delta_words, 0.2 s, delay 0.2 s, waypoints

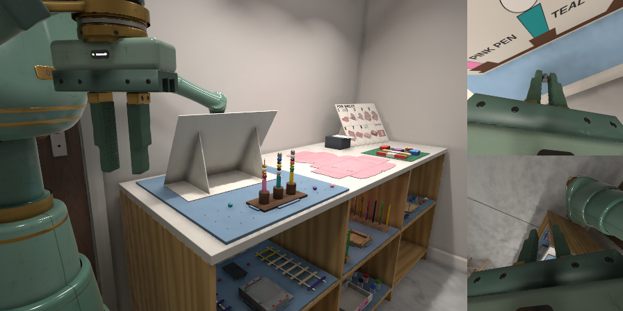R -118 73 287, 0 100 0, -98 -1 20, 26. L -67 252 1131, 0 100 0, -100 0 1, 12. Base. Camera 1142, 0 23 97, 100 0 0

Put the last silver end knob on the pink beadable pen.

R right 1 up 1 near 1 tipleft 1 L right 1 tipaway 0 close 3 B500500500
